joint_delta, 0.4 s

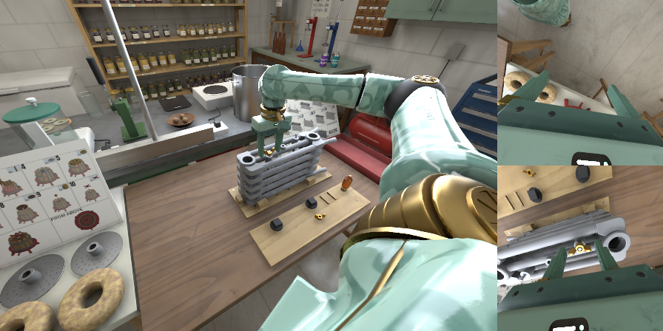R joints 116 79 -109 99 127 -106 72, 440 -474 213, 0 0 -100, 33 94 0, 53. L joints -14 82 46 134 161 -147 101, 298 399 289, -1 -1 -100, -1 100 -1, 110. Torso joints 307. Base. Head -46 40. Camera 137 -61 580, 53 -55 -65, -72 -69 0

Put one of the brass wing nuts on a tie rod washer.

R496478509455517489444497 B500500500
